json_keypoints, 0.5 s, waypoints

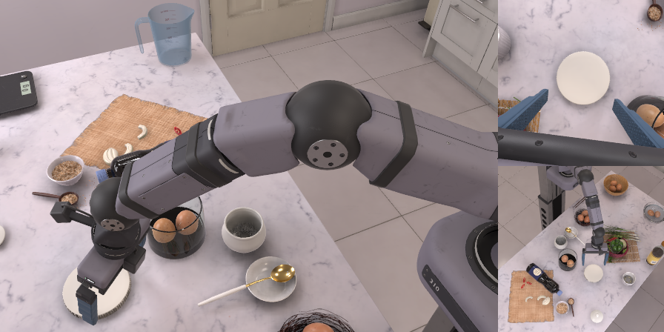R 576 -313 58, 18 -19 -97, -73 -69 0, 128. Camera 520 163 809, -27 -63 -73, -92 40 0
{"arm": {"points": [554.3, -290.8, 173.6, 629.9, -262.7, 58.0, 522.2, -364.2, 57.6]}}

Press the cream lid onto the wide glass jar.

{"arm": {"points": [554.5, -289.2, 163.6, 631.9, -263.6, 48.6, 523.3, -364.3, 48.4]}}
